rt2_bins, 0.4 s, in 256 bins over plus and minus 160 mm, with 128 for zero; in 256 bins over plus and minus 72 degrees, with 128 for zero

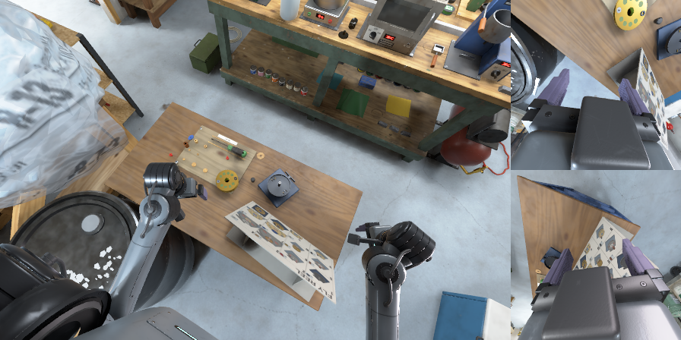R 400 -245 301, 0 0 -100, -86 -51 0, 94. L 281 316 284, 4 -2 -100, 54 -84 4, 94. Base. Camera 210 27 1015, 33 18 -93, 47 -88 0

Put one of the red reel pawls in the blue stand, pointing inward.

0 128 128 128 128 128 128 0 186 131 136 128 131 167 0 128 128 128
